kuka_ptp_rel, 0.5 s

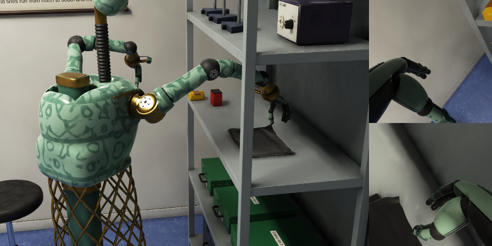R joints 134 33 -13 59 -10 -32 -5, 499 -445 63, 0 1 -100, 90 -43 0, 41, tips 13 12 104, 18 66 105, 3 66 105. L joints 139 36 50 101 89 77 -90, 459 210 117, 0 0 -100, -82 -57 0, 81, tips 13 10 103, 18 -89 104, 3 -89 105. Torso joints 663. Camera -1054 -1148 665, 76 55 -34, 59 -81 -1

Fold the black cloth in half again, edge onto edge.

R: PTP_REL {A1 -10.07, A2 -8.97, A3 -0.08, A4 -12.18, A5 3.21, A6 -5.75, A7 11.61}
R: GRIP(43.4)
R: SET_thumb({thumb_x -0.1, thumb_y -1.6, thumb_z 0.0})
L: PTP_REL {A1 0.26, A2 0.03, A3 0.05, A4 0.40, A5 0.03, A6 0.17, A7 0.27}
